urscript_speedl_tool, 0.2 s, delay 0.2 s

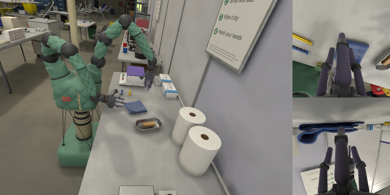R -96 707 1028, 84 38 38, -53 47 71, 56. L 101 605 1173, 0 100 0, 91 0 -43, 38. Camera 759, 7 52 85, 99 -14 0

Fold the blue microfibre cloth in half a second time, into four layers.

speedl(in_tool([0.007, 0.005, 0.036, -0.33, 0.57, 0.00]), a=5) # right
rq_move(116) # right
speedl(in_tool([0.000, 0.000, 0.000, 0.00, 0.00, 0.00]), a=5) # left
rq_move(160) # left
